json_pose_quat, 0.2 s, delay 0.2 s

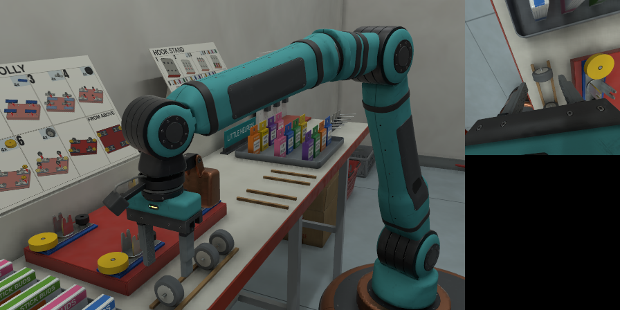R 397 696 79, 0 0 -100, 100 -3 0, 62. Base. Camera 38 1196 447, 41 -86 -30, -90 -43 -2
{"arm": {"position": [0.397, 0.696, 0.079], "rotation": [0.002, 0.719, 0.695, 0.001], "gripper": 0.062}, "base": [0.000, 0.000, 0.000]}

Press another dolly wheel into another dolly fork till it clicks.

{"arm": {"position": [0.397, 0.696, 0.066], "rotation": [0.000, 0.720, 0.694, -0.001]}}
